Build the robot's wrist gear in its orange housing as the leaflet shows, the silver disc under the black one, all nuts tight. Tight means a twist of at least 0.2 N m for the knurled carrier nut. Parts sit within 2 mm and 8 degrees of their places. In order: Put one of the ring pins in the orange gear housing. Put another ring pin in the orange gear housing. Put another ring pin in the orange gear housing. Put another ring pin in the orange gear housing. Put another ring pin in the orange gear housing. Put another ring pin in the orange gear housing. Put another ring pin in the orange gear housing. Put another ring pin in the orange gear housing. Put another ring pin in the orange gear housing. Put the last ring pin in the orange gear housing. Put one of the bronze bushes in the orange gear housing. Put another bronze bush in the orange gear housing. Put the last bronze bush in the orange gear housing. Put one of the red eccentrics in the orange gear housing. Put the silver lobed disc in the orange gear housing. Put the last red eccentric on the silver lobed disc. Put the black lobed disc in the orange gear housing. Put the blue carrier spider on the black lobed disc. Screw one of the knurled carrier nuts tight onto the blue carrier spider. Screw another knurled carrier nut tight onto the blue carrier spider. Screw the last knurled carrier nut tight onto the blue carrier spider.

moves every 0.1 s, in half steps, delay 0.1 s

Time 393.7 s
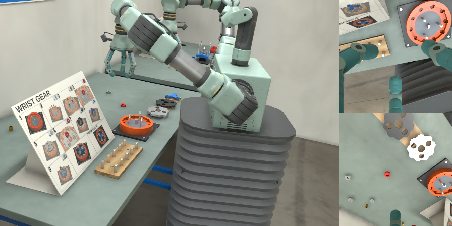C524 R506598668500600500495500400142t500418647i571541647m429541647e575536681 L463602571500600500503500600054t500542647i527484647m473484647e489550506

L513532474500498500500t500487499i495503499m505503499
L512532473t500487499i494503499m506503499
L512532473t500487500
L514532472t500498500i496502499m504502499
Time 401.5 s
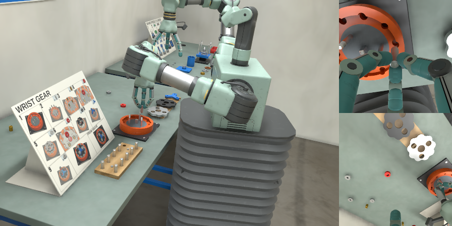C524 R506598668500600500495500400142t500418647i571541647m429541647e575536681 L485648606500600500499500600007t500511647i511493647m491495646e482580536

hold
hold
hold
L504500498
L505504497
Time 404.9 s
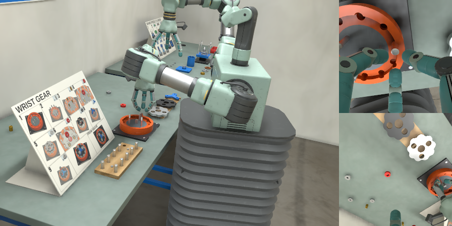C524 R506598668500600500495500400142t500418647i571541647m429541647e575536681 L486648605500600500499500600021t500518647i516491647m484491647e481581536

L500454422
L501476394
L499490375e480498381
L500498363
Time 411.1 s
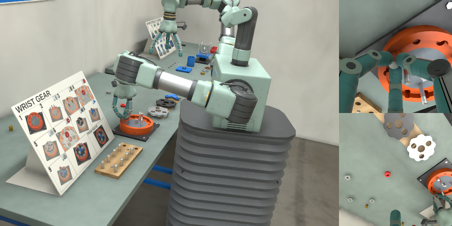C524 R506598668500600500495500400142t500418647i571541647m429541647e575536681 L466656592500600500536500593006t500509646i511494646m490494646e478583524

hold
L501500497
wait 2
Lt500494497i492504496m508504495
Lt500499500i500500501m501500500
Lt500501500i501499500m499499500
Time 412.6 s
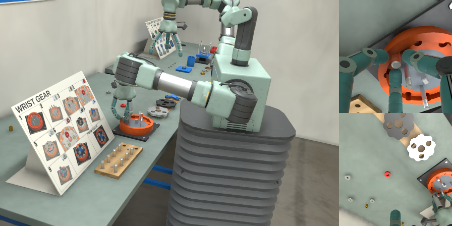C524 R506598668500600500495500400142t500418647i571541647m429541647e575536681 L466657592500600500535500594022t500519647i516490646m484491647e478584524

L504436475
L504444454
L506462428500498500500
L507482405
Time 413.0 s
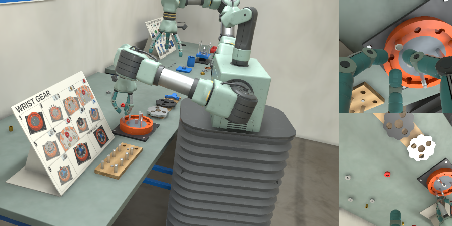C524 R506598668500600500495500400142t500418647i571541647m429541647e575536681 L467647589500600500536500593022t500519647i516490646m484491647e478577520

L508496386500496500500e496500393
L509504376500496500500e499510382
L511506371e506512378
L511508371499496498500e515504382
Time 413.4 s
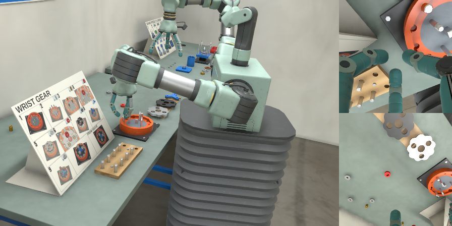C524 R506598668500600500495500400142t500418647i571541647m429541647e575536681 L467645571499600500534500594022t500519647i516490646m484491647e478576502

L512508372e523504380
L509512381499496498500e527506391
L508518395
L506532416500498500500
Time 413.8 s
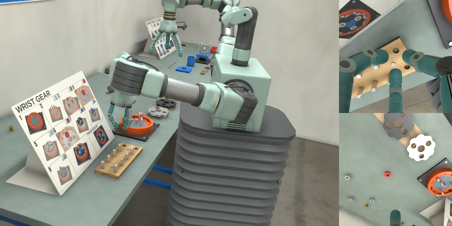C524 R506598668500600500495500400142t500418647i571541647m429541647e575536681 L469647549500600500532500595022t500519647i516490646m484491647e481577480

L507548442500498500500
L504556466
L504556482
L501540493
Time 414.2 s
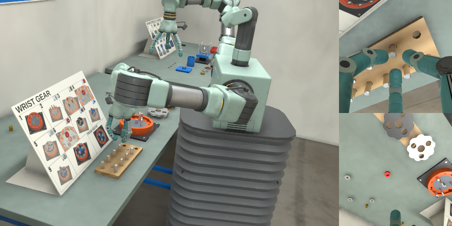C524 R506598668500600500495500400142t500418647i571541647m429541647e575536681 L470655537500600500531500595022t500519647i516490646m484491647e484582470

L503522496
hold
hold
hold
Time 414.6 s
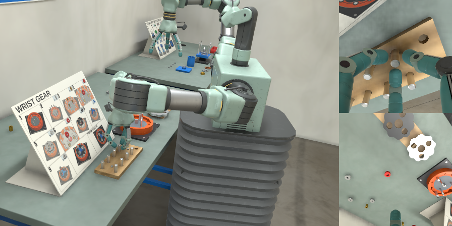C524 R506598668500600500495500400142t500418647i571541647m429541647e575536681 L470660537500600500530500595022t500519647i516490646m484491647e484585469

hold
L502498499t500495500i497502501m505503500
hold
Lt500494500i496503500m505503500
Lt500495500i495503500m505503500
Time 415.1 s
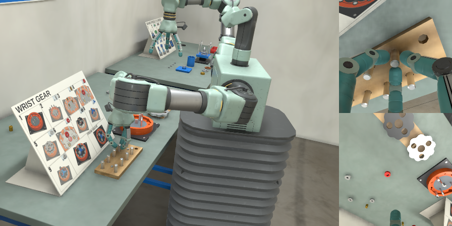C524 R506598668500600500495500400142t500418647i571541647m429541647e575536681 L470660537500600500531500595014t500514647i514492647m487493647e484585469

Lt500495500i495503500m505503500
Lt500499500i499501500m503502500
Lt500495497i493504496m506504496
Lt500491494i488507492m512507492
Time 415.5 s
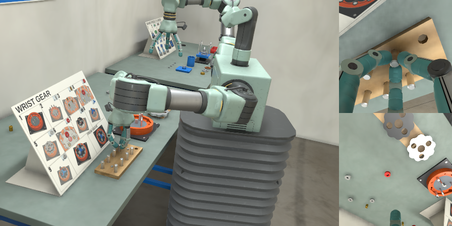C524 R506598668500600500495500400142t500418647i571541647m429541647e575536681 L470660537500600500531500595009t500512648i512493648m490494648e484585469

Lt500489494i486508491m513507491
hold
L503484501
L506460506
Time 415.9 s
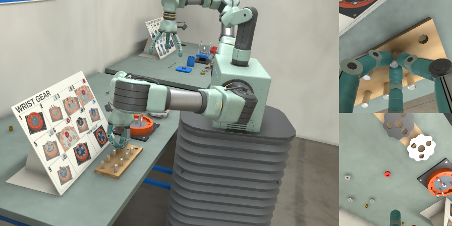C524 R506598668500600500495500400142t500418647i571541647m429541647e575536681 L470660537500600500530500595007t500511646i511494647m491495646e484585469

L514438522
L526428547500498500500
L540434576
L551446600500496500500
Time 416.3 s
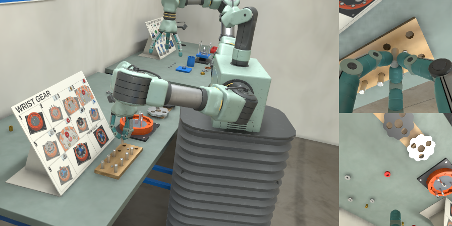C524 R506598668500600500495500400142t500418647i571541647m429541647e575536681 L472651542500600500530500595007t500511646i511494647m491495646e484580472

L558458614500496500500
L561466619500494500500
L562472621
L562480621500496500500
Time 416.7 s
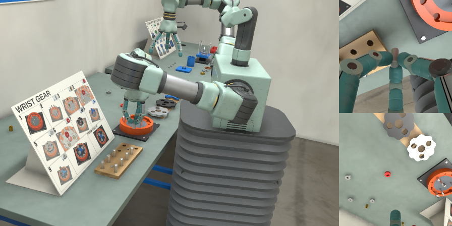C524 R506598668500600500495500400142t500418647i571541647m429541647e575536681 L482644562500600500527500596007t500511646i511494647m491495646e480575489

L558494609500496500500
L550512591
L535532563
L520546537
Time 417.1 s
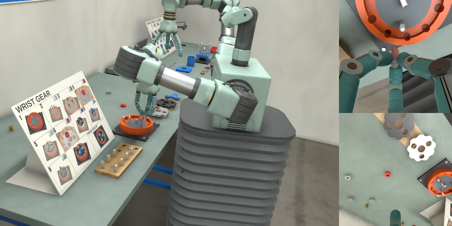C524 R506598668500600500495500400142t500418647i571541647m429541647e575536681 L491644580500600499525501597007t500511646i511494647m491495646e478574510

L510542515
L506526503
hold
hold
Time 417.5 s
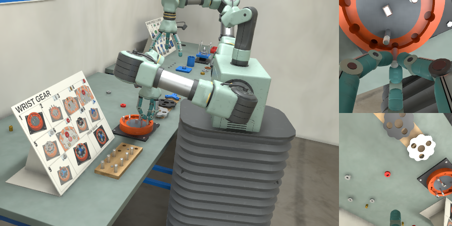C524 R506598668500600500495500400142t500418647i571541647m429541647e575536681 L493650584500600499525500597007t500511646i511494647m491495646e477579516

hold
hold
L501500497
L501504497
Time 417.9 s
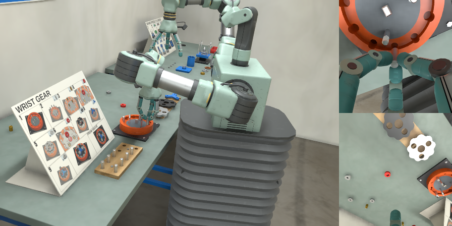C524 R506598668500600500495500400142t500418647i571541647m429541647e575536681 L493650584500600500525500597007t500511646i511494647m491495646e477579517

L501508497
L501510497
L501510497
L503510496
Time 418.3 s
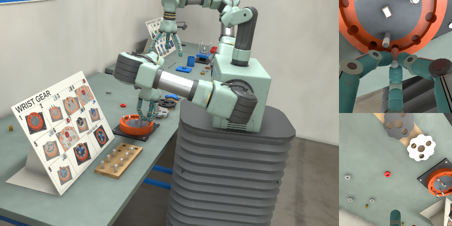C524 R506598668500600500495500400142t500418647i571541647m429541647e575536681 L493652584500600500525500597007t500511646i511494647m491495646e477580517

L504510498
L504510498i488509492m512506493
L502510499
L501510497
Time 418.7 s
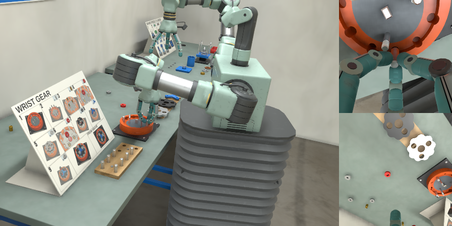C524 R506598668500600500495500400142t500418647i571541647m429541647e575536681 L493654584500600500525500597007t500511646i511494647m491495646e477582517

L501510497
L504510498t500489495i486509492m513506493
L504508498
Lt500489494i486509491m513507492
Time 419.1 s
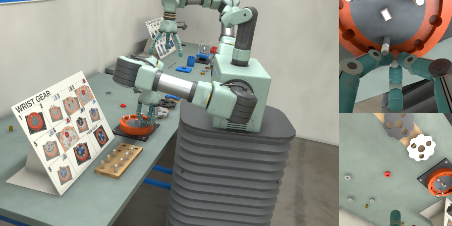C524 R506598668500600500495500400142t500418647i571541647m429541647e575536681 L493657584500600500525500597007t500511646i511494647m491495646e477583517

Lt500489494i485510490m514508491
hold
L501500497
hold
Lt500494497i492505495m507504496
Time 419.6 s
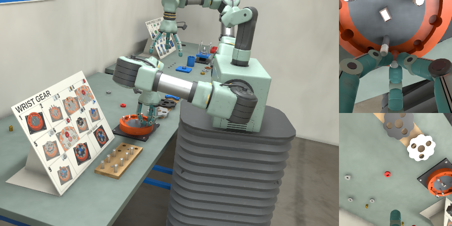C524 R506598668500600500495500400142t500418647i571541647m429541647e575536681 L493657584500600500526500597006t500510646i511494646m491495646e477584517

Lt500499500i499500500m501500500
Lt500501500i501499500m499499500
Lt500503500i502499500m498499500
Lt500504500i503499500m497498500
Lt500506500i504498500m495497500
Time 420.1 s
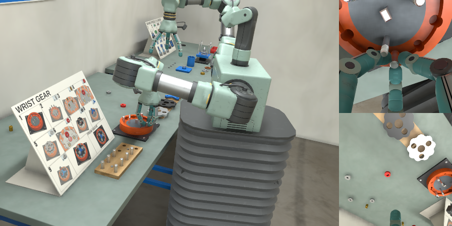C524 R506598668500600500495500400142t500418647i571541647m429541647e575536681 L493657584500600500525500597011t500513647i513493647m489494647e477584517

Li503498500
hold
hold
hold
L503484496
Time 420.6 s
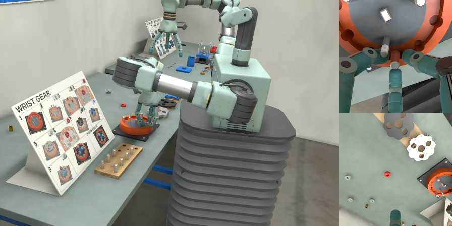C524 R506598668500600500495500400142t500418647i571541647m429541647e575536681 L493657584500600500525500597021t500518647i516491647m484491647e477584517

L502460495
L498438483
L495428466
L490436441502498499500
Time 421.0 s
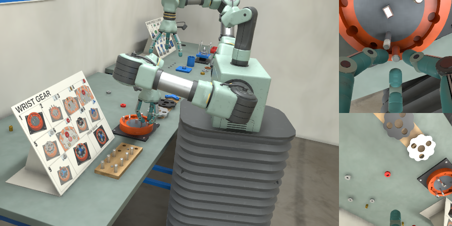C524 R506598668500600500495500400142t500418647i571541647m429541647e575536681 L492652583500600500525500597021t500518647i516491647m484491647e477580516

L485456415500496500500
L478478394500496500500
L473496378500496500500
L473506369500496500500
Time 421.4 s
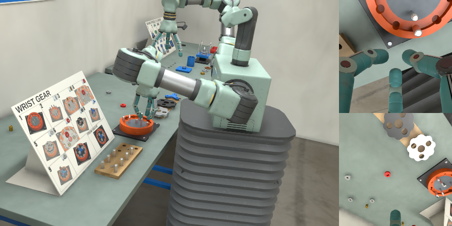C524 R506598668500600500495500400142t500418647i571541647m429541647e575536681 L490644571500600500524500597021t500518647i516491647m484491647e478574502

L474510366500496500500
L475516372500496500500
L476526383500496500500
L481544403497496499500
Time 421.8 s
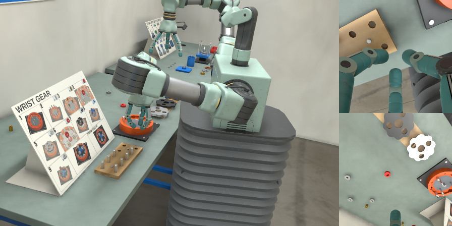C524 R506598668500600500495500400142t500418647i571541647m429541647e575536681 L485645548500600501522499598021t500518647i516491647m484491647e482575478

L487560427
L493566454498498501500
L496562477
L500544491
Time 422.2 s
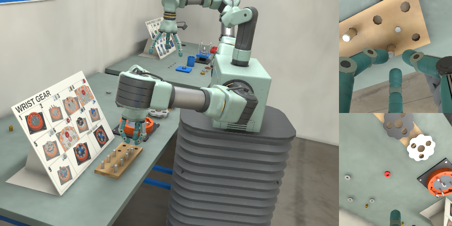C524 R506598668500600500495500400142t500418647i571541647m429541647e575536681 L482655534500600500520500598021t500518647i516491647m484491647e486581466

L503524496500500500500
hold
hold
hold
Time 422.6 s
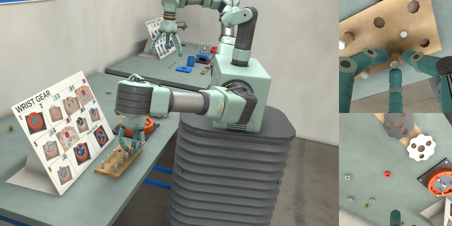C524 R506598668500600500495500400142t500418647i571541647m429541647e575536681 L482661533500600500519500598021t500518647i516491647m484491647e486585465

Lt500496500i496502500m504502500
Lt500495500
Lt500495500i495503500m504502500
Lt500495500i495503500m505503500
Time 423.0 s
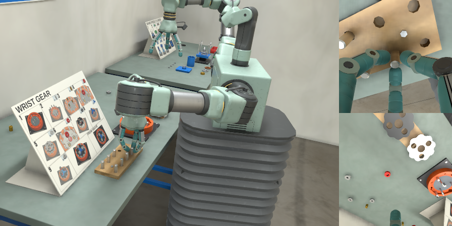C524 R506598668500600500495500400142t500418647i571541647m429541647e575536681 L482661533500600500519500598014t500515647i513492647m487493647e486585465

Lt500495500i495503500
Lt500499500i499501500
Lt500496497i493504496m506503496
Lt500491495i488507492m512507492
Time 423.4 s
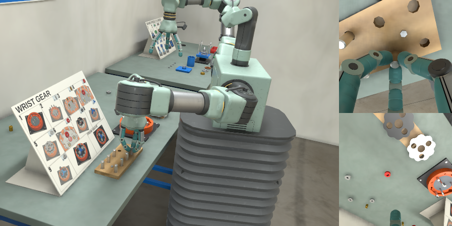C524 R506598668500600500495500400142t500418647i571541647m429541647e575536681 L482661533500600500519500598009t500512647i511494648m489494648e486585465

L502494499t500487493i484509489m515509490
L501474502t500488494i485508490
L499452507500498500500m514508491
L495434523500488500500i486508491
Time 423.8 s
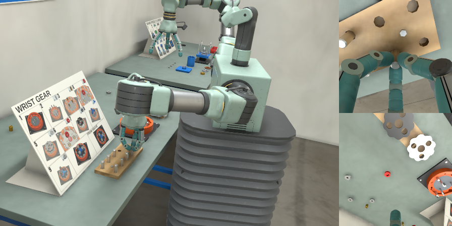C524 R506598668500600500495500400142t500418647i571541647m429541647e575536681 L482659533500600500519500598006t500511646i510495646m490495646e486585465

L490428544500474500500
L483436573500456500500
L480448596500442500500
L475462612500432500500
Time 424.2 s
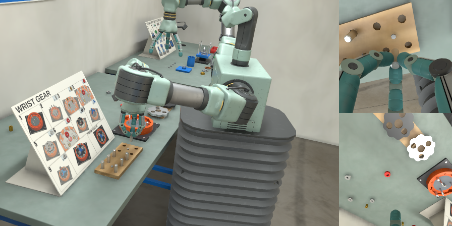C524 R506598668500600500495500400142t500418647i571541647m429541647e575536681 L479648542500600500502500600006t500511646i510495646m490495646e484578471

L474468619501428502500
L474472622501428502500
L474474619501428502500
L475484612501432502500
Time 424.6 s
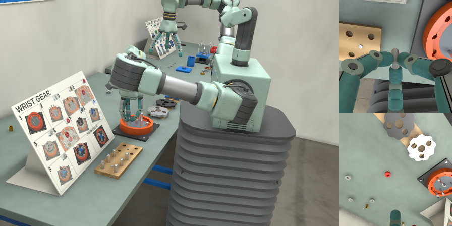C524 R506598668500600500495500400142t500418647i571541647m429541647e575536681 L474642563500600500461500592006t500511646i510495646m490495646e479577490

L479498603501438502500
L484518582501454502500
L487536560501470502500
L491548533
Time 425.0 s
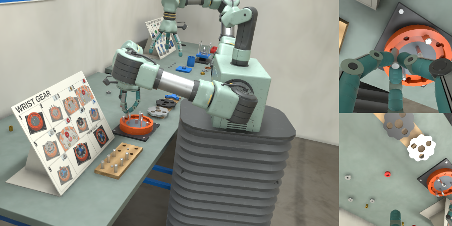C524 R506598668500600500495500400142t500418647i571541647m429541647e575536681 L470643580500600499432500573006t500511646i510495646m490495646e477578509

L497548515
L499532503
L502514499502500499500
L504502498
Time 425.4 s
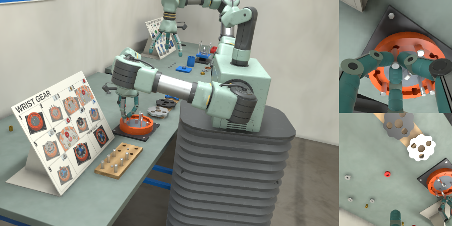C524 R506598668500600500495500400142t500418647i571541647m429541647e575536681 L469651583500600500429500570006t500511646i510495646m490495646e476584514

hold
hold
hold
L499500498
L497502499
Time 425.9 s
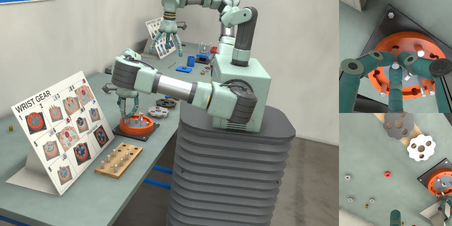C524 R506598668500600500495500400142t500418647i571541647m429541647e575536681 L469651584500600500429500570006t500511646i510495646m490495646e476584514

L497506499
L500508500
L502510499
L502510499
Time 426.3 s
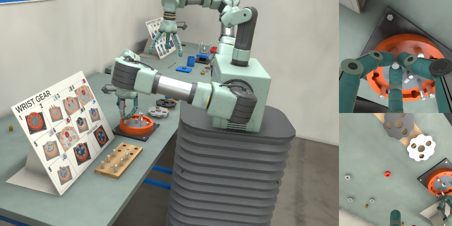C524 R506598668500600500495500400142t500418647i571541647m429541647e575536681 L469652584500600500429500570006t500511646i510495646m490495646e476585514

L503508496
L503508496
L503508496
L502510499
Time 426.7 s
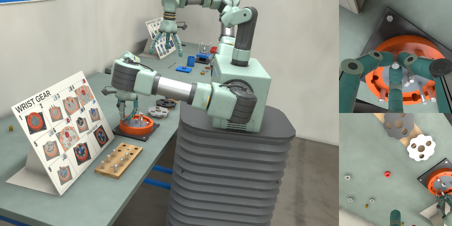C524 R506598668500600500495500400142t500418647i571541647m429541647e575536681 L469654584500600500429500570006t500511646i510495646m490495646e476587514

L502510499
L502510499
hold
hold
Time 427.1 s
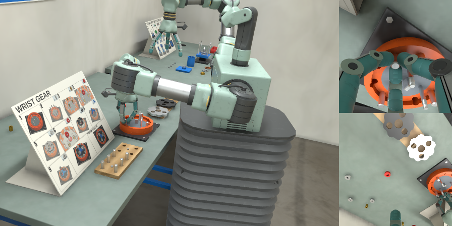C524 R506598668500600500495500400142t500418647i571541647m429541647e575536681 L469657584500600500429500570006t500511646i510495646m490495646e476588514

hold
Lt500491495i489505494m511506494
Lt500497498i496502498m504502498
Lt500501500i501500500m499500500
